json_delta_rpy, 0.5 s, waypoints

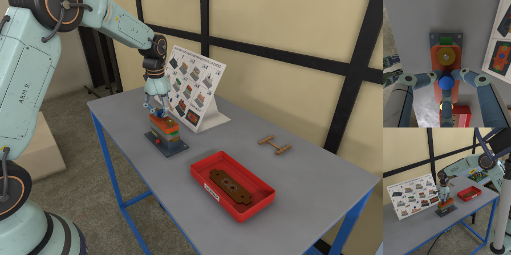R 451 291 126, 1 2 -100, 93 -38 0, 20, tips 0 -19 145, 15 8 145, -16 9 145. Base. Camera 201 -495 568, 36 76 -53, 89 -45 -4

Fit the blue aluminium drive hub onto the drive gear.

{"arm": {"position": {"x": -0.2, "y": 0.1, "z": 3.0}, "rotation": {"roll": -0.2, "pitch": 0.2, "yaw": 0.0}, "grip": 0.04, "thumb": {"thumb_x": 0.0, "thumb_y": 18.6, "thumb_z": -9.6}, "index": {"index_x": -23.0, "index_y": -13.0, "index_z": -15.0}, "middle": {"middle_x": 22.0, "middle_y": -12.0, "middle_z": -14.0}}, "base": {"forward": 0.1, "left": -0.1, "turn_left": 0.0}}
